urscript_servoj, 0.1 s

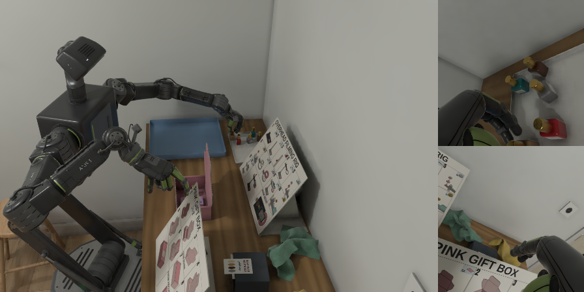R joints 104 75 -72 124 73 -81 49, 452 -298 333, 21 0 -98, 98 0 21, 96, tips 15 -12 123, 23 106 124, 6 106 125, -10 40 66, -21 39 60. L joints 49 62 -51 84 35 -83 64, 513 524 56, -13 12 -98, -66 -75 0, 12, tips 15 -32 125, 24 -61 125, 6 -59 126, -10 -40 66, -21 -39 60. Torso joints 372. Base. Camera 784 -1213 1142, -16 81 -56, 98 21 3
servoj([1.8121, 1.3022, -1.2616, 2.1652, 1.2792, -1.4204, 0.8571]) # right
rq_move(0) # right
set_thumb([0.015, -0.012, 0.123]) # right
set_index([0.023, 0.106, 0.124]) # right
set_middle([0.006, 0.106, 0.125]) # right
set_ring([-0.010, 0.040, 0.066]) # right
set_little([-0.021, 0.039, 0.060]) # right
servoj([0.8613, 1.0882, -0.8817, 1.4745, 0.6038, -1.4453, 1.1109]) # left
rq_move(222) # left
set_thumb([0.015, -0.032, 0.125]) # left
set_index([0.024, -0.061, 0.125]) # left
set_middle([0.006, -0.059, 0.126]) # left
set_ring([-0.010, -0.040, 0.066]) # left
set_little([-0.021, -0.039, 0.060]) # left
set_torso([0.372])
set_base([0.000, 0.000, 0.0000])

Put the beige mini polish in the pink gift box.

set_middle([0.005, 0.106, 0.125]) # right
servoj([0.8637, 1.0898, -0.8803, 1.4764, 0.6057, -1.4485, 1.1087]) # left
rq_move(227) # left
set_thumb([0.015, -0.031, 0.125]) # left
set_index([0.024, -0.057, 0.125]) # left
set_middle([0.006, -0.058, 0.125]) # left
set_base([0.000, 0.000, -0.0002])
